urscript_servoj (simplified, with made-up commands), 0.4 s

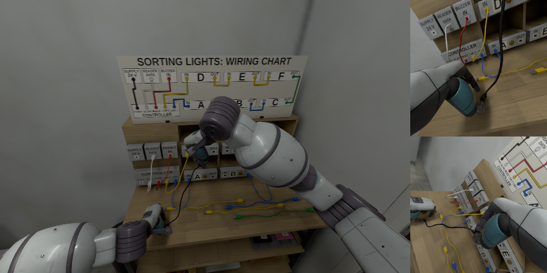R joints 74 26 -49 123 45 -102 25, 607 13 338, 15 -18 -97, 77 64 0, 0, tips 23 44 153, 26 70 155, 9 56 79. L joints 60 60 -82 129 6 -70 104, 554 184 32, 20 -18 -96, -95 -28 -14, 18, tips 22 -32 153, 23 -86 154, 9 -54 93. Torso joints 540. Base. Head 0 29. Camera 157 0 695, 88 0 -48, 0 -100 0
right: servoj([1.2934, 0.4480, -0.8612, 2.1448, 0.7783, -1.7795, 0.4430])
right: rq_move(255)
right: set_thumb([0.023, 0.044, 0.153])
right: set_index([0.026, 0.070, 0.155])
right: set_middle([0.009, 0.056, 0.079])
left: servoj([1.0398, 1.0521, -1.4387, 2.2547, 0.1076, -1.2302, 1.8096])
left: rq_move(217)
left: set_thumb([0.022, -0.032, 0.153])
left: set_index([0.023, -0.086, 0.154])
left: set_middle([0.009, -0.054, 0.093])
set_torso([0.540])
set_base([0.000, 0.000, 0.0000])
set_head([-0.0012, 0.5008])

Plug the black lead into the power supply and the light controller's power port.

right: servoj([1.2919, 0.4483, -0.8622, 2.1441, 0.7778, -1.7787, 0.4427])
right: set_thumb([0.027, 0.062, 0.147])
right: set_index([0.027, 0.053, 0.149])
left: servoj([0.9585, 1.0835, -1.4305, 2.2590, -0.0842, -1.1289, 1.9937])
left: rq_move(222)
left: set_thumb([0.022, -0.034, 0.153])
left: set_index([0.023, -0.083, 0.154])
left: set_middle([0.008, -0.054, 0.093])
set_base([0.000, 0.000, 0.0002])
